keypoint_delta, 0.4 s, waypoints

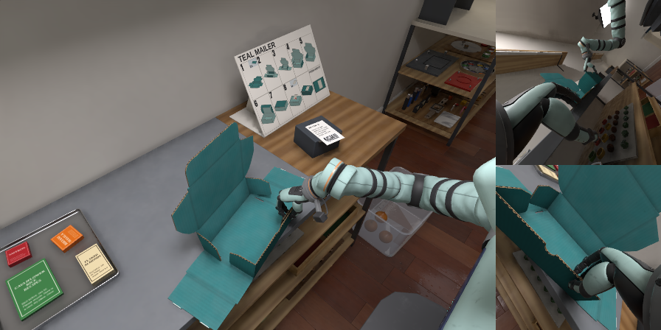R 105 671 520, 1 100 -1, -86 1 51, 3, tips 12 31 103, 17 49 104, 1 46 104. L -111 744 206, 26 68 69, -25 74 -63, 58, tips 13 -4 105, 17 -75 106, 3 -74 105. Base. Camera 1575, 0 68 73, 100 0 0

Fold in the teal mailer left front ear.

R497502500497499503505499498t501527486i500492497m504487493 L498501500498504497501497503t500500500i500500500m500500500 B500500500
